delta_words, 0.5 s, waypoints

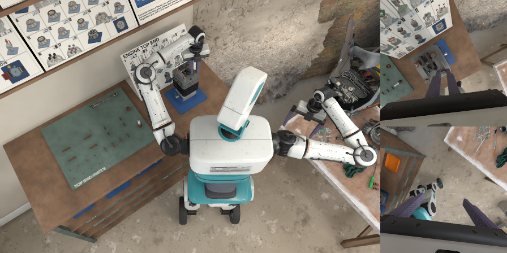R 569 1286 634, -10 98 -18, 87 0 -49, 128. L 45 1204 932, 0 100 0, 97 0 26, 18. Base. Camera 1465, 2 89 45, 100 -2 0

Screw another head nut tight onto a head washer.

R right 0 L right 0 ccw 62 open 1 B500500500
